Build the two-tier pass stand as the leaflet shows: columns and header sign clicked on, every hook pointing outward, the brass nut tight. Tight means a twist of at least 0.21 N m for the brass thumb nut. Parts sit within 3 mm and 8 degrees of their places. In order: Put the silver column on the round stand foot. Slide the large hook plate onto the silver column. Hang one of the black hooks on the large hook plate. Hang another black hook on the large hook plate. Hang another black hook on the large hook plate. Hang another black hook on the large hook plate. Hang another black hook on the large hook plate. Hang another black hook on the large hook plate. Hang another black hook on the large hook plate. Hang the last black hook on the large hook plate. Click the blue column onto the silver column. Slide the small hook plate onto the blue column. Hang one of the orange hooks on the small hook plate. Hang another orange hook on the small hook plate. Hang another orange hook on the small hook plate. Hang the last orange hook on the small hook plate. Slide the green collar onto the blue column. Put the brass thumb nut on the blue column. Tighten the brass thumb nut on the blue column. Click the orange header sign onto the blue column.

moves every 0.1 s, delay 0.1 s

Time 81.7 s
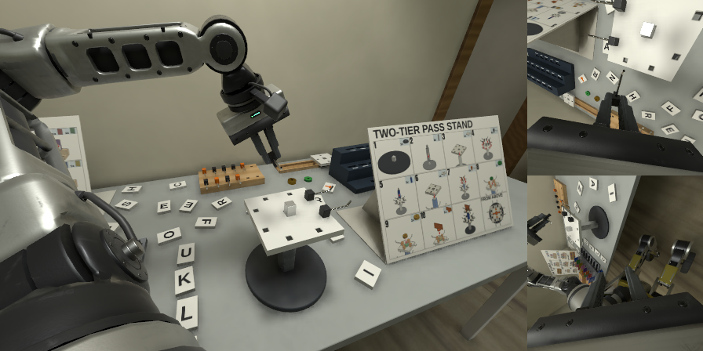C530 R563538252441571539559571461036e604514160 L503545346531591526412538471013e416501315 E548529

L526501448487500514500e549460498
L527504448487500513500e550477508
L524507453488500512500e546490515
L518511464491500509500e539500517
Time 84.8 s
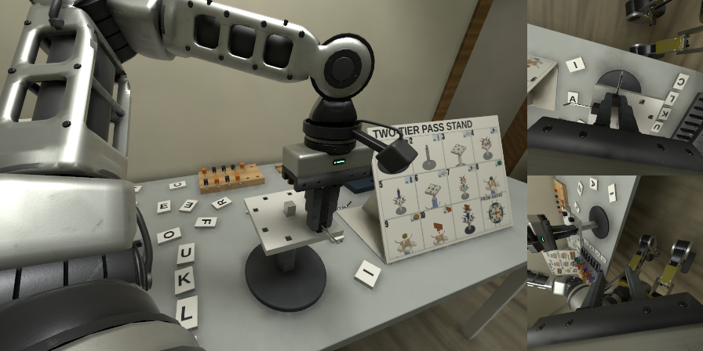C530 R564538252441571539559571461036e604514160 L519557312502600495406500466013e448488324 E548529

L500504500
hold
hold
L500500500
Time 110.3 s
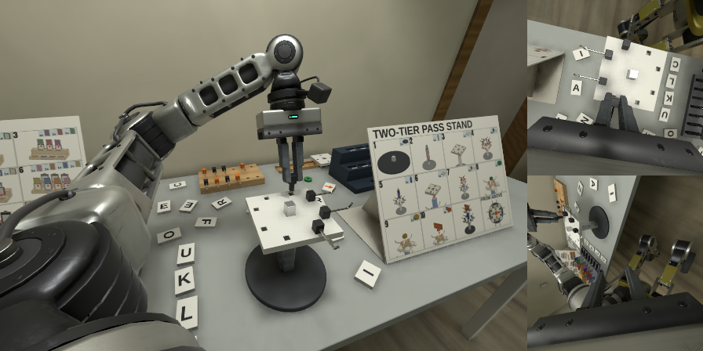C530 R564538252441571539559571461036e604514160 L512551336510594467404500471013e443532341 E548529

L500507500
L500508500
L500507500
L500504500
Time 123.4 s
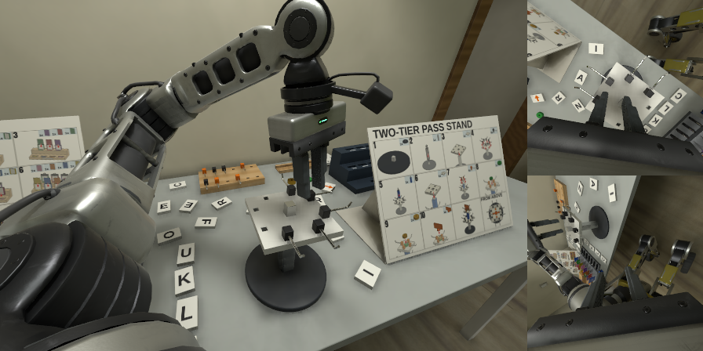C530 R564538252441571539559571461036e603514160 L519547324516599497428509431026e446523341 E548529

L515497557496462491500
L509500559496463492500
L504503560496463492500e494502499
L498506559496464493500
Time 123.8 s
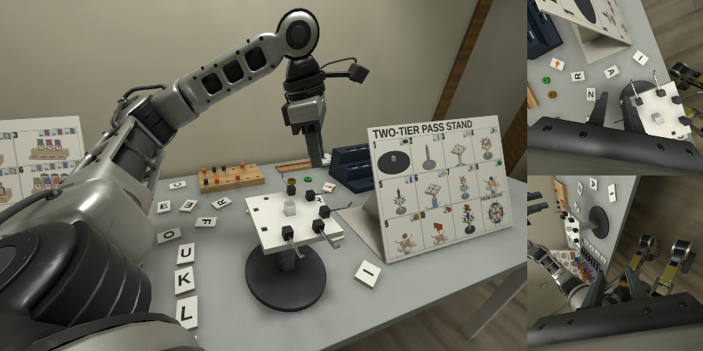C530 R564538252441571539559571461036e604514160 L525545348529596503477510403026e445525341 E548529

L493507558496465494500
L487510557496466495500
L482513556497466496500
L478515554497466497500
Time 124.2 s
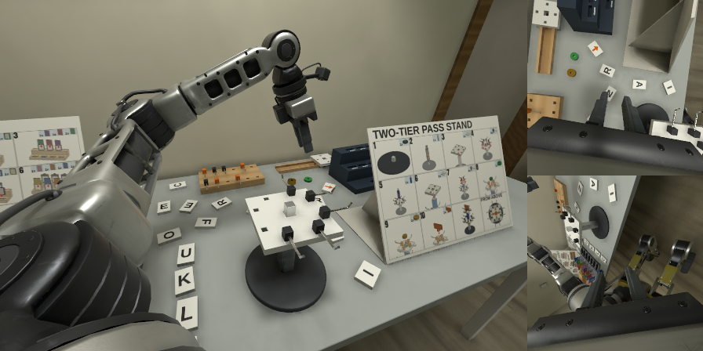C530 R563538252441571539559571461036e604514160 L522548373533593513529503404026e443527340 E548529

L474516552497467498500
L470518549498468498500e496502499
L466519545498469499500e496501499
L462520542498469499500
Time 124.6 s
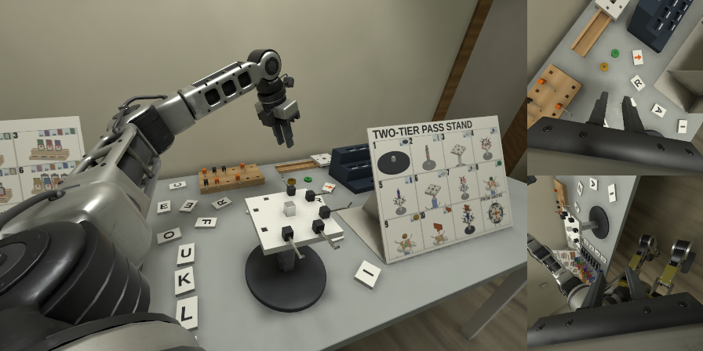C530 R564538252441571539559571461036e604514160 L512555395528593523571496429026e443528340 E548529

L459522539499470500500
L456522535499471500500
L454522532499471501500
L452522528500472502500
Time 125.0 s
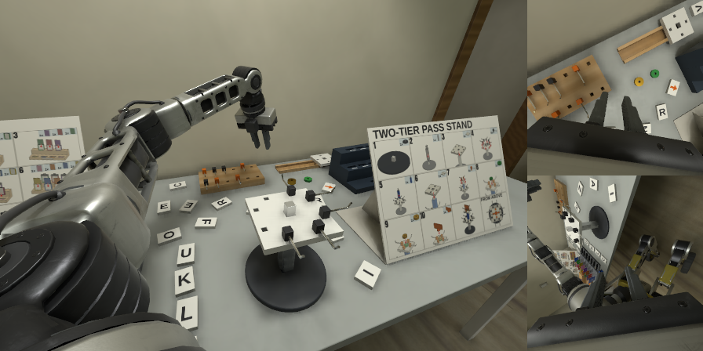C530 R564538252441571539559571461036e604514160 L494564412516594531594494467026e441530340 E548529

L451523524500473502500
L449523520500473502500
L451522517500475503500
L459523512500480503500
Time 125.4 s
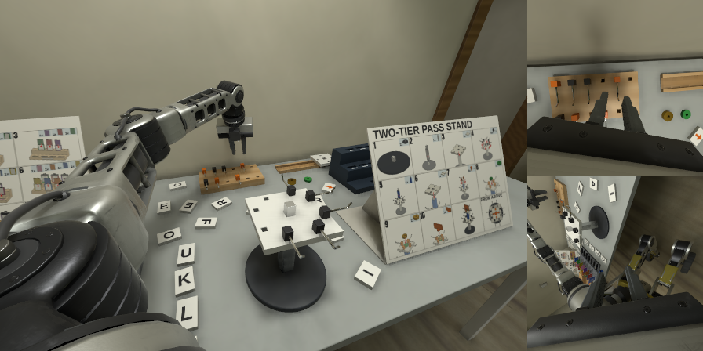C530 R564538252441571539559571461036e604514160 L472574422500594533600497509026e441533340 E548529

L470523507501485502500
Re500500501 L483519504501491502500e498502499
L493513501
L499506500
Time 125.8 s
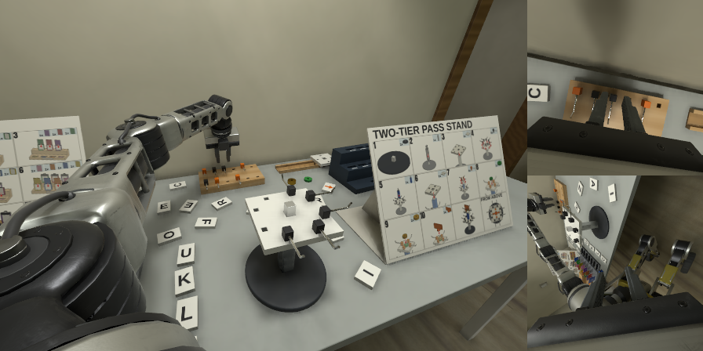C530 R564538252441571539559571461036e604514160 L459583426489594533595500532026e440535340 E548529

hold
hold
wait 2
L501503500
L501507500
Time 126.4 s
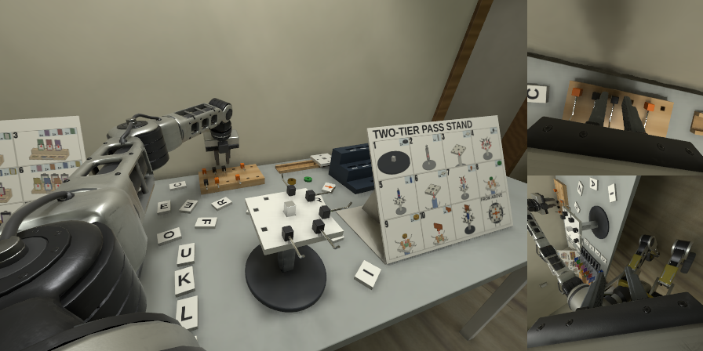C530 R564538252441571539559571461036e604514160 L458585426489594533595500532026e440535340 E548529

L501510500
L501512500
L501511500
L501508500
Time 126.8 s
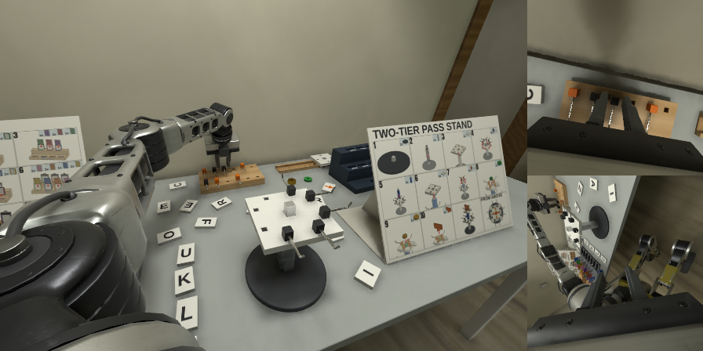C530 R564538252441571539559571461036e604514160 L459589426489594533595500532026e440537340 E548529

L500504500500499500500
hold
L500500500
hold
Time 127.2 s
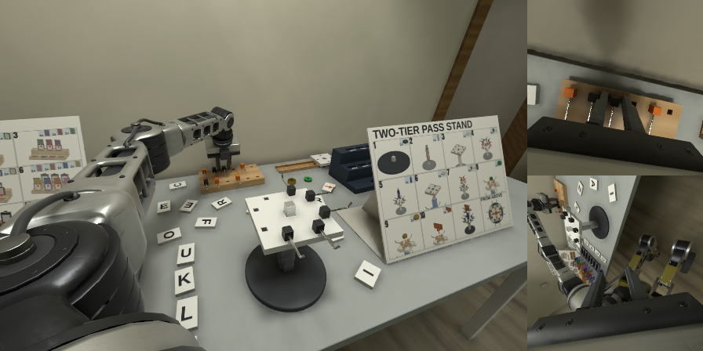C530 R564538252441571539559571461036e604514160 L459591426489594533595500533026e441537340 E548529

L500500500500500500474
hold
hold
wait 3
L500494500
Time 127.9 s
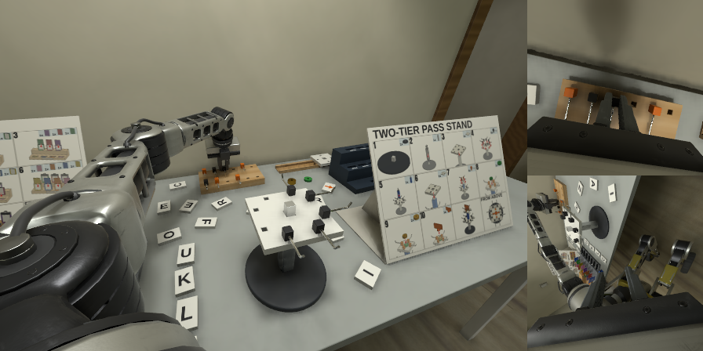C530 R564538252441571539559571461036e604514160 L459591426489594532595500533013e441537340 E548529

L500487500
L500476499
L499467499
L496461496
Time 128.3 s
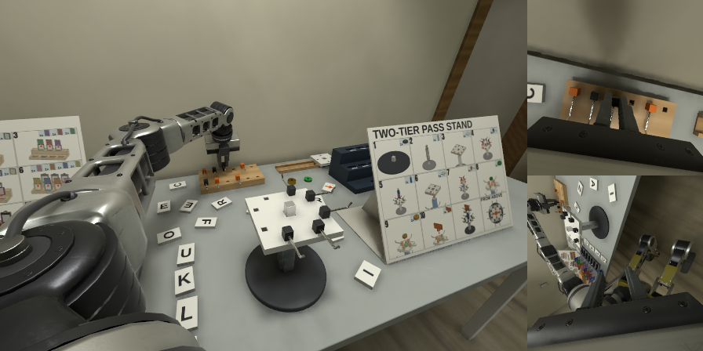C530 R564538252441571539559571461036e604514160 L459585426489594533595500533013e440536340 E548529

L492462492
L483471485
L477482480
L478492481
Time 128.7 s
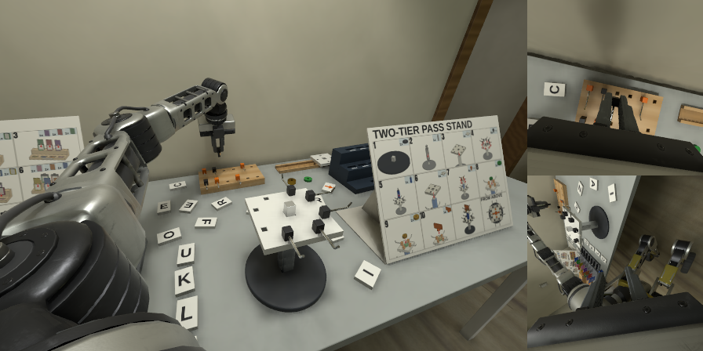C530 R563538252441571539559571461036e603514160 L455570422489594533595500532013e435532338 E548529

L484498485
L491501492
hold
hold
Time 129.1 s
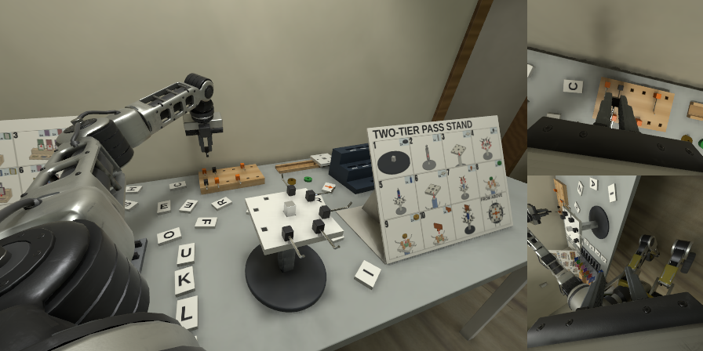C530 R564538252441571539559571461036e604514160 L448568416489594533595500533013e426533334 E548529

L501500500
hold
R500496500e500496500 L500496500e500494500
R500489500e500489500 L500489500e500487500
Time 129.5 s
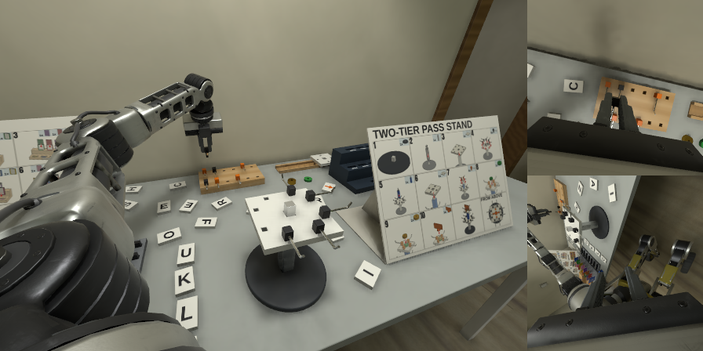C530 R563538252441571539559571461036e604514160 L448568416488594532595500533013e426533334 E548529

R500482500e500482500 L500482500e500481500
R500477500e500478500 L500477500e501479500
R500473500e500476501 L500472500e501477501
R500474500e500476501 L500474500e501477501
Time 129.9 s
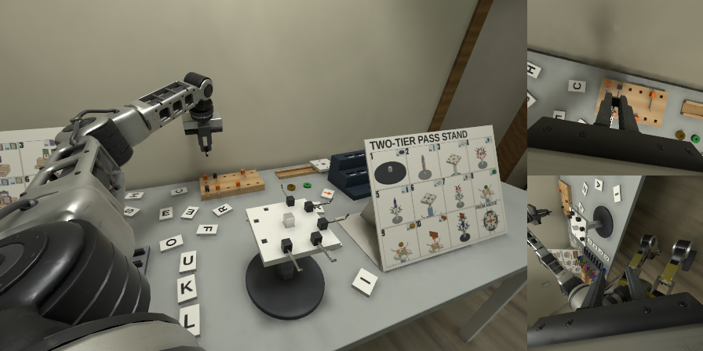C530 R564537252441571539559571461036e603515160 L448567416489594532595500533013e426534334 E548529

R500476500e500477500 L500476500e500477500
R500479500e500478500 L500479500e500478500
R500480500e500479500 L500479500e500478500
R500480500e500480500 L500480500e500479500
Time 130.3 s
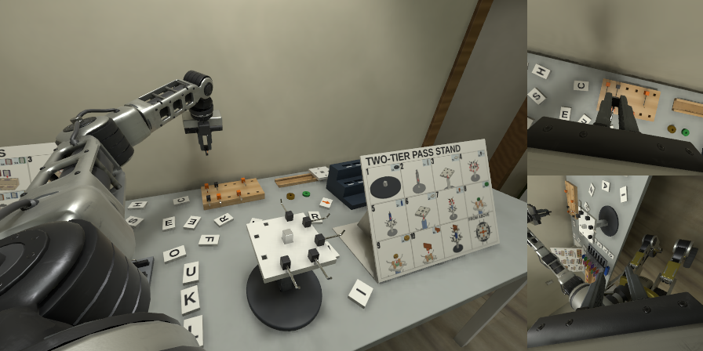C530 R564536252441571539559571461036e603514161 L448566416489594532595500533013e426534334 E548529

R500479500e500480500 L500480500e500480500
R500480500e500480500 L500480500e500480500
R500483500e500481499 L500483500e499480500
R500489500e500484499 L500488500e498483499
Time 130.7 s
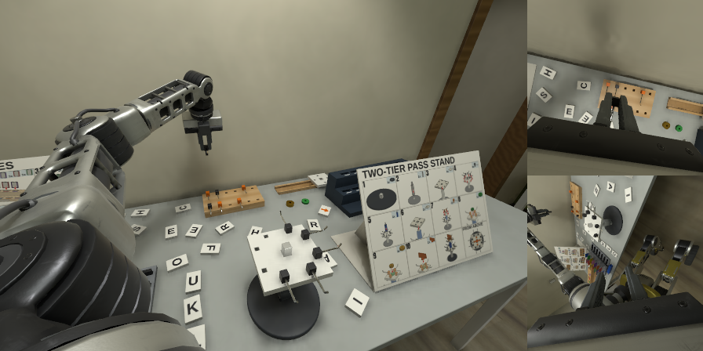C530 R564536252441571539559571461036e603514161 L448566416489594532595500533013e426533334 E548529

hold
hold
R500500500
hold
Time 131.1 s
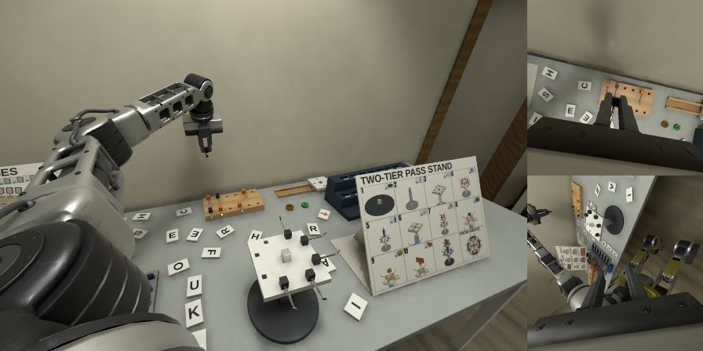C530 R564538252441571539559571461036e603514160 L448568416489594533595500533013e426532334 E548529

hold
L504500494498507501500
L509501485495516503500
L516503474491527506500
L521504465488536508500
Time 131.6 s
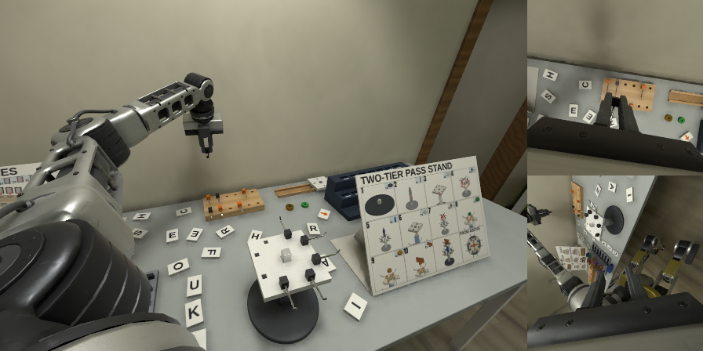C530 R564538252441571539559571461036e603514160 L450568413490595531598503522013e424533333 E548529

L525504459487543508500
L526505456486546506500
L527505456486547505500
L527504456487548503500
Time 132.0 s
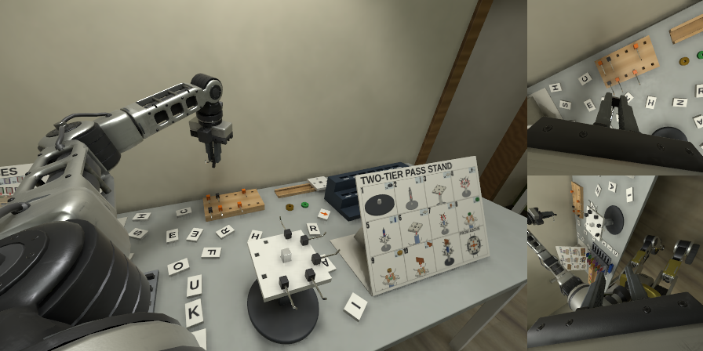C530 R564538252441571539559571461036e603514160 L460570396494598518591512461013e421534331 E548529

L527504455488548501500
L526505455488548500500
L527504456489549498500
L527504456489549496500
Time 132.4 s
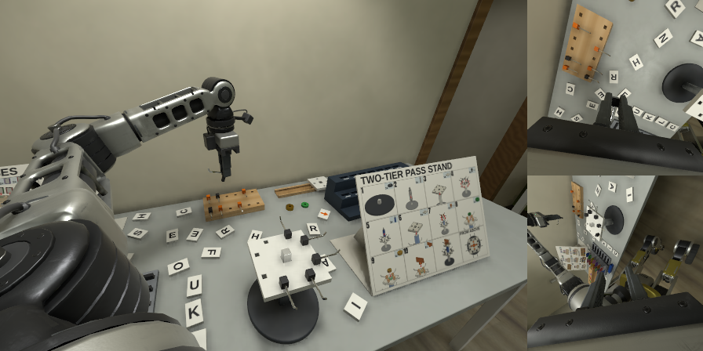C530 R564538252441571539559571461036e603514160 L472572377499600503542503409013e420534330 E548529

L527504456490548494500
L527504456491548492500
L528503456491548490500
L527503456492547488500e506498503
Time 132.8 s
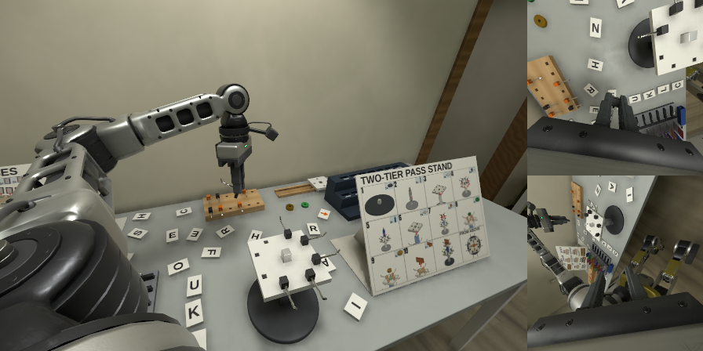C530 R564538252441571539559571461036e603514160 L483573358503599488471489405013e420535330 E548529

L527504457493546487500e505497502
L525505458493544486500e507498503
L521508465494536487500
L515512475496526490500
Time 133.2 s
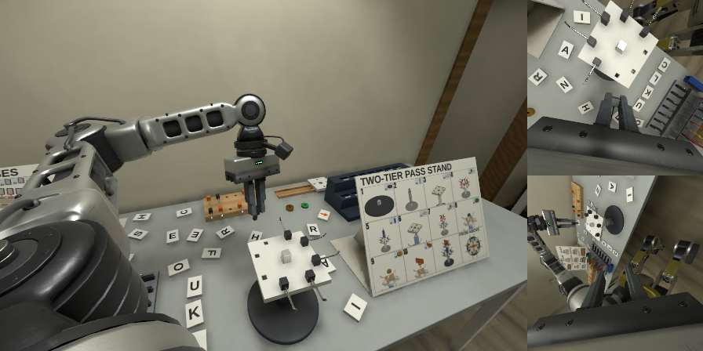C530 R564538252441571539559571461036e604514160 L495576340508596473415492448013e423535332 E548529

L509513486498515494500
L504511495499506497500
L501507499
hold
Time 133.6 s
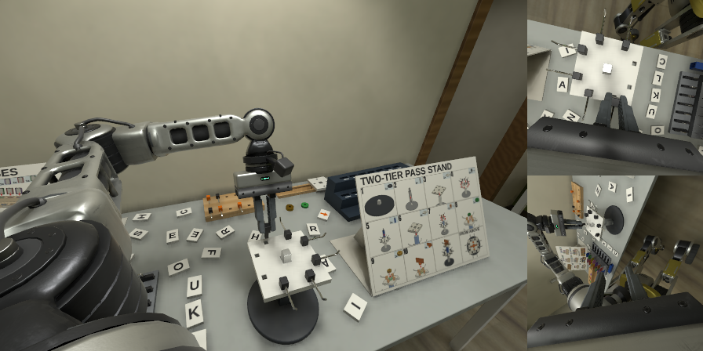C530 R564538252441571539559571461036e603514160 L499581333509594467404500472013e425535333 E548529

hold
hold
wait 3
L499500500500499500500
L499501499500498500500
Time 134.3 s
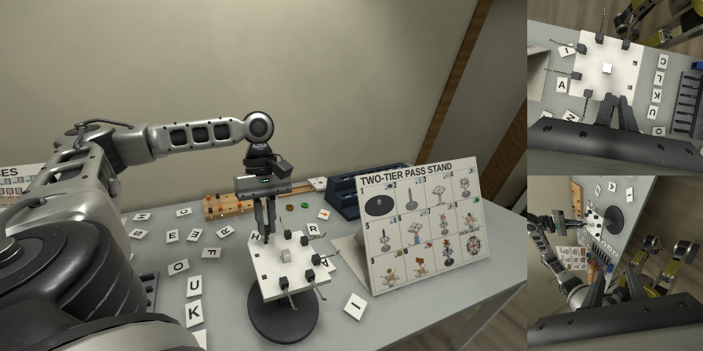C530 R564538252441571539559571461036e603514160 L499581333510594467404500471013e424535333 E548529

L499504499
L500507500
L500508500
L500507500
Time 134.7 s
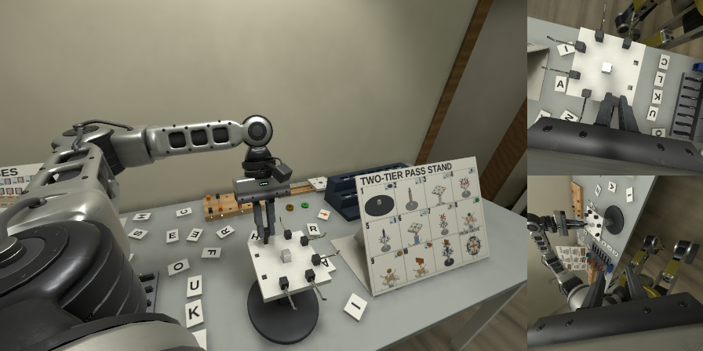C530 R564538252441571539559571461036e603514160 L499583332510594467405500470013e424536333 E548529

L500504500
hold
hold
L500505500
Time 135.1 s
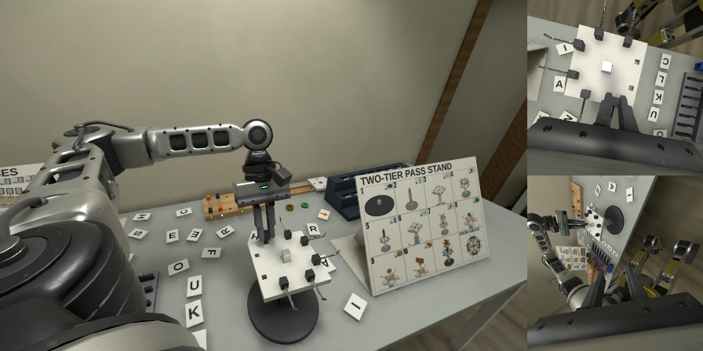C530 R564538252441571539559571461036e603514160 L499585332510594467405500470013e424536333 E548529

L500510500
L500509500
L500505500
hold
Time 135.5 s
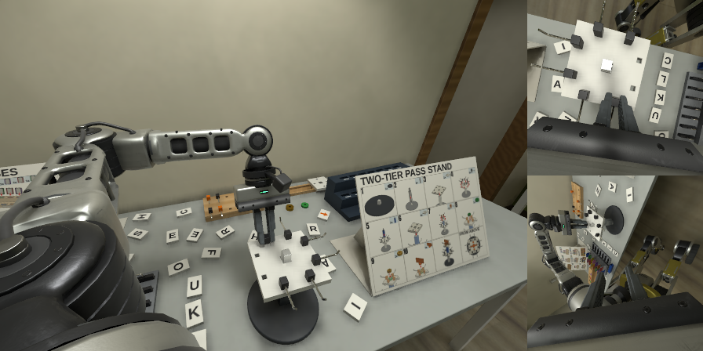C530 R564538252441571539559571461036e603514160 L499588332510594467405500470013e424536332 E548529

hold
L500500500500500500514
L500500500500500500513
hold
hold
